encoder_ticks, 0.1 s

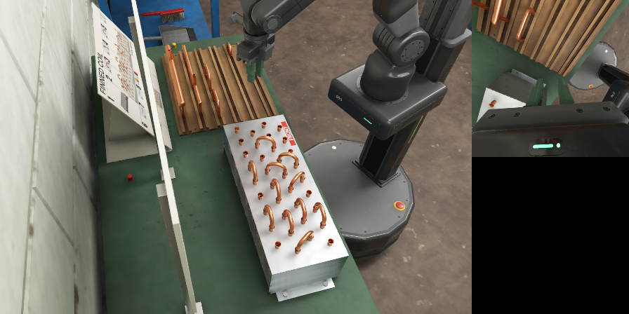R joints 16 28 96 1 57 -120, 455 -174 165, 0 2 -100, -97 -24 0, 26. Torso joints 456. Base. Camera 1034 532 926, -37 -50 -78, -81 58 1
2227,2367,3137,2064,2694,678,26,456,0,0,2048

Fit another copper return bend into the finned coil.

2304,2375,3148,2059,2679,666,26,456,0,0,2048
